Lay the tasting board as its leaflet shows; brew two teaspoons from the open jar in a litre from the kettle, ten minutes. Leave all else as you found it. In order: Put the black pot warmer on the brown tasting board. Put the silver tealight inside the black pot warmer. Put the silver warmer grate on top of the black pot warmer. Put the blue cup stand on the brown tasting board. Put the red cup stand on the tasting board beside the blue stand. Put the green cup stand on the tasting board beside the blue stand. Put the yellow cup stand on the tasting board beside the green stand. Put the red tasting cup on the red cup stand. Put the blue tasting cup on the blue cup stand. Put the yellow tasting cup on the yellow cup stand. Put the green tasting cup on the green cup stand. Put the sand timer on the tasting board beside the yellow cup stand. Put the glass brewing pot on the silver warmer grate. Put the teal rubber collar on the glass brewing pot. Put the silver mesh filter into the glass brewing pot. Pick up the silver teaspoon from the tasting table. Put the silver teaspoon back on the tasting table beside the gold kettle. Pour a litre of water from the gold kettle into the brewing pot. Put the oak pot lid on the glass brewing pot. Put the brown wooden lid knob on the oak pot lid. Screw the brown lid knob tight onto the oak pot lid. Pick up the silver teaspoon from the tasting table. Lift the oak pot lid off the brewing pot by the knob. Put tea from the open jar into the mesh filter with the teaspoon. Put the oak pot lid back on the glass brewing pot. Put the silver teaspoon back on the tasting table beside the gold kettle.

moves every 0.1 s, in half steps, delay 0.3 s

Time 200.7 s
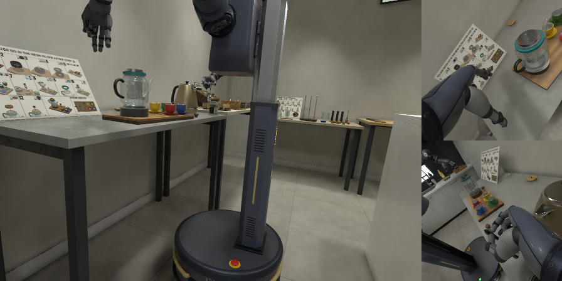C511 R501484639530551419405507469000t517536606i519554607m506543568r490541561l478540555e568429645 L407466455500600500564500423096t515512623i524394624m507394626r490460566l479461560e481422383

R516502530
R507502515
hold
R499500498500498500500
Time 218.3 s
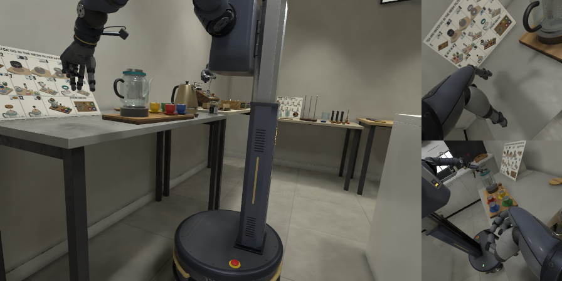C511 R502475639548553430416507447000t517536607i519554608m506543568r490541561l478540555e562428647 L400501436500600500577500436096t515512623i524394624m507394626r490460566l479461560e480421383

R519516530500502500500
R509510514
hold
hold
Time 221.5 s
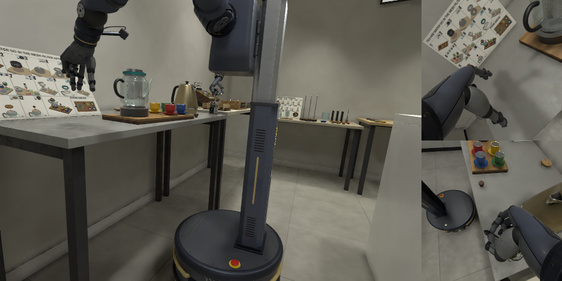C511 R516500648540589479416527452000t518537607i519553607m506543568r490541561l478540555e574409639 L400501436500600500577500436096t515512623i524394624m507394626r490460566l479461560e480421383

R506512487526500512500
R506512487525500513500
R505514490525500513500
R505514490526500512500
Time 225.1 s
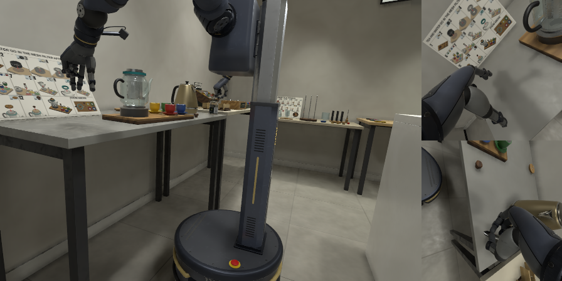C511 R519506643517595527410526466000t517538606i519553607m507544566r490542558l478540553e578391627 L400501436500600500577500436096t515512623i524394624m507394626r490460566l479461560e480421383

R501500502t500503499i500497499m500500499e508508497
R500500500i501496499r499501498e500500500
Ri501496498m500501498l501501499
Rt501504498i501496498
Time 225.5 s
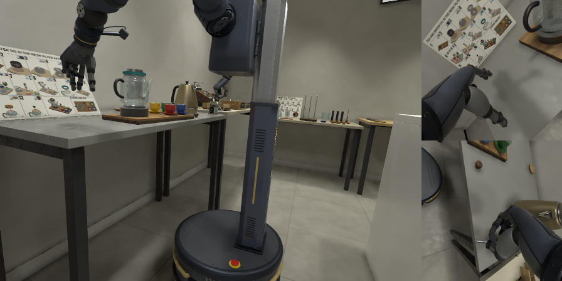C511 R519506643517595527410526466000t518540605i519551607m507544565r490542558l478541553e578391627 L400501436500600500577500436096t515512623i524394624m507394626r490460566l479461560e480421383

Rt501505498l500500499
Rm500500499r500501499l500500499
hold
Rt501505497i501495497
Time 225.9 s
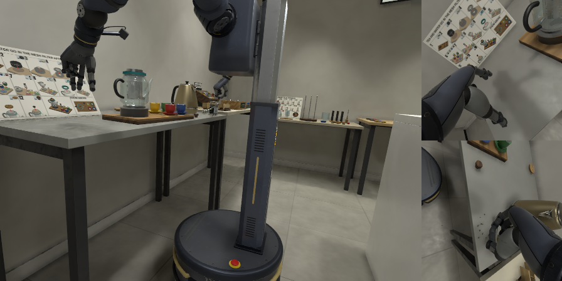C511 R519506643517595527410526466000t518540606i520551607m507545563r490543557l478542552e578391627 L400501436500600500577500436096t515512623i524394624m507394626r490460566l479461560e480421383

Rt501506497i501494497
hold
Rt501507496i500494496
Rt501508496i500493496
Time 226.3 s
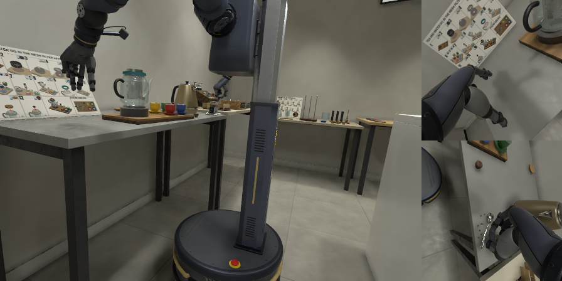C511 R519506643517595527410526466000t518540606i521550607m507545563r490543556l478542551e578391627 L400501436500600500577500436096t515512623i524394624m507394626r490460566l479461560e480421383

hold
hold
hold
hold
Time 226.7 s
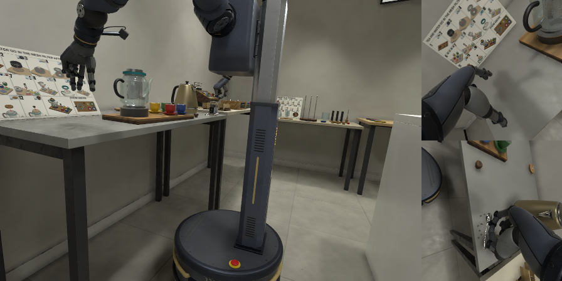C511 R519506643517595527410526466000t517541605i521550607m507545563r490543556l478542551e578391627 L400501436500600500577500436096t515512623i524394624m507394626r490460566l479461560e480421383

hold
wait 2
B499500499
B493500491
B480500475
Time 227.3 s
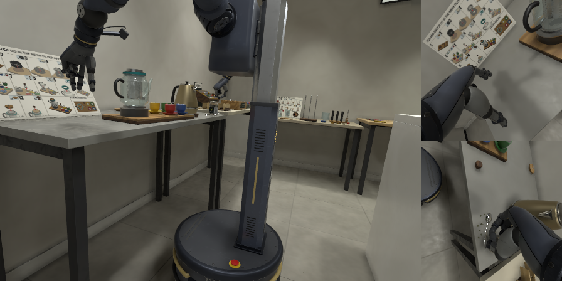C511 R519506643517595527410526466000t517541605i519550608m507545563r490543556l478542551e578391627 L400501436500600500577500436096t515512623i524394624m507394626r490460566l479461560e480421383

R506498498 L503498501 B466501457
R512498497 B456502444
L509494499 B452503439
B455502443
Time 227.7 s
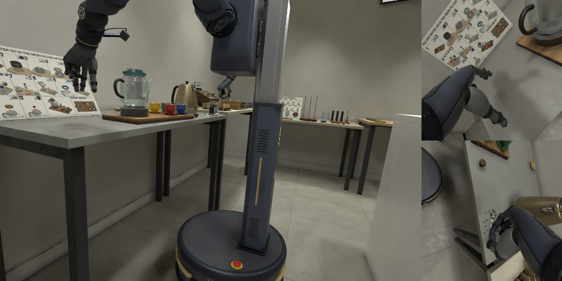C511 R529506641519595526408526470000t517541605i519550608m507545563r490543556l478542551e586391625 L401502441500600500574500433096t515512623i524394624m507394626r490460566l479461560e480421384

B463502455
B476501471
L494504502 B490500489
R493502504 L496502500
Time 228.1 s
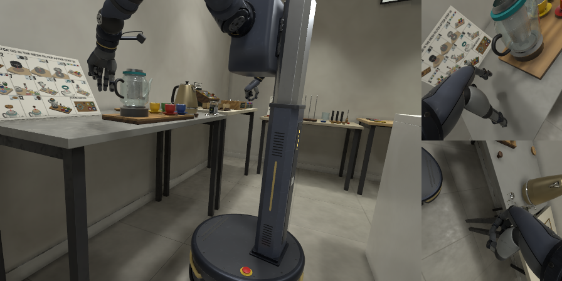C511 R576505630522595523404525488000t517541605i519550608m507545563r490543556l478542551e630391601 L411501458499600500560500420096t515512623i524394624m507394626r490460566l479461560e476421387

hold
hold
R502498499
hold
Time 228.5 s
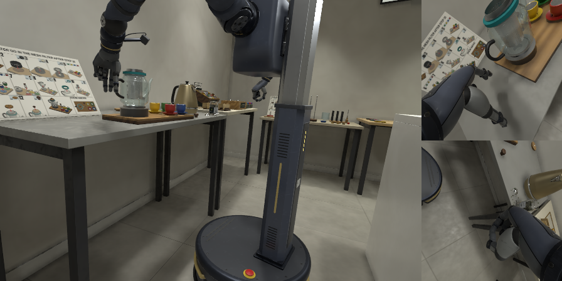C511 R579506628523595522404526490000t517541605i519550608m507545563r490543556l478542551e634391598 L412501459500600500558500419096t515512623i524394624m507394626r490460566l479461560e476421387

hold
L498502501
hold
hold
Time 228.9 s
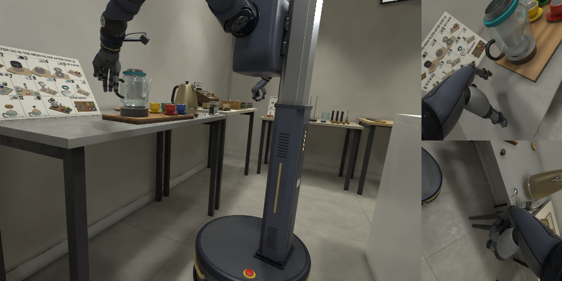C511 R580505628523595522404526490000t517541605i519550608m507545563r490543556l478542551e633391598 L412501459499600500558500419096t515512623i524394624m507394626r490460566l479461560e476421387

Ri501494496
Rt502503503i500500505m500498505
Rt499487515i498518516m499499527r500499501l500500501
Rt498464519i499539518m497525554r500500503l501498502
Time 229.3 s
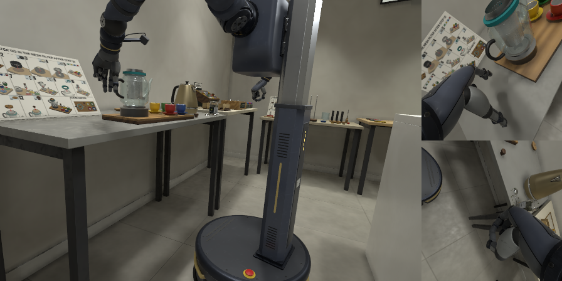C511 R580506628523595522404526490000t517541605i519550608m507545563r490543556l478542551e633391598 L412501459499600500558500419096t515512623i524394624m507394626r490460566l479461560e476421387

Rt496453513i503542511m498550555r501496506l501499503
Rt498465504i505535501m501560533r500498505l500499504
Rt500481498i505518497r500499503l500499503
Rt501491498i503510498m502519500r500500502
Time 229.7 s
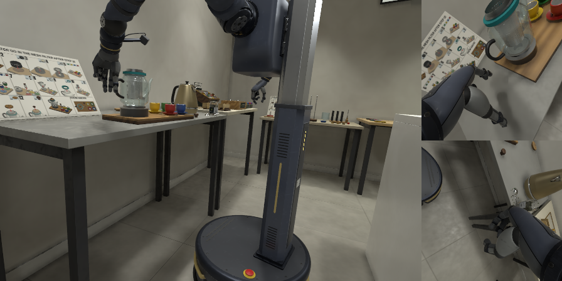C511 R579506628523595522404526490033t516518624i517579627m505553606r490543558l478541552e633391598 L412501459499600500558500419096t515512623i524394624m507394626r490460566l479461560e476421387

Rr500500502l500500502
Rr500500502
R498500501t500501500i500499500m500500499r500500502
R487500501500504500500t500501500r500500502l501500502
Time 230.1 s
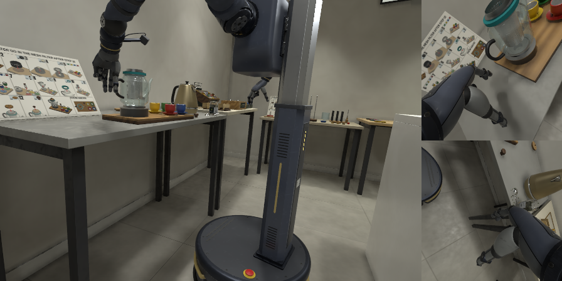C511 R579506628523595522404526490096t515489623i523606624m506605626r490540563l478540556e633391598 L412501459499600500558500419096t515512623i524394624m507394626r490460566l479461560e476421387

R472502504499510503500t500504501i500496501m500497500l501499502
R457502503499512506500m500496500r500500501l501500501e456488535
R448502504499514506500l500499501e473506531
R447504503497516507500e507536522
